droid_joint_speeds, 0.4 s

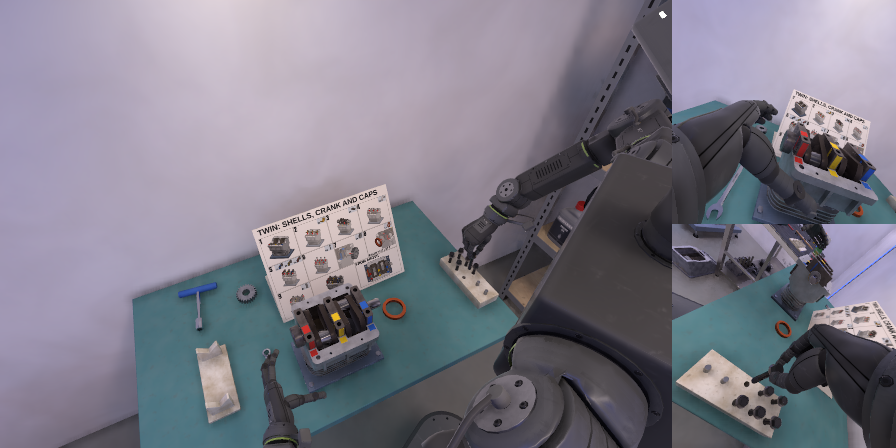R joints 19 80 -73 94 138 -27 -104, 305 -375 152, 0 0 -100, 40 92 0, 3, tips 15 28 104, 15 49 106, 5 38 53, -9 36 47, -18 35 43. L joints 37 63 -97 89 56 42 67, 416 204 227, 13 -92 -36, -98 -7 -20, 81, tips 12 25 95, 18 -104 95, 3 -104 96, -10 -104 93, -24 -101 75. Torso joints 936. Base. Camera 138 363 976, 48 -50 -72, -75 -66 -4

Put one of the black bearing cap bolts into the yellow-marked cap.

[0.26, 0.15, -0.09, 0.47, -0.63, 0.09, 0.80, 1.00, 0.000, 0.000, 0.000, -0.003, 0.003, 0.001, 0.000, 0.000, 0.000, 0.000, 0.000, 0.000, 0.000, 0.000, 0.000, 0.00, 0.00, 0.00, 0.00, 0.00, 0.00, 0.00, 0.00, 0.000, 0.000, 0.000, 0.000, 0.000, 0.000, 0.000, 0.000, 0.000, 0.000, 0.000, 0.000, 0.000, 0.000, 0.000, 0.000, 0.000, 0.000, 0.000]
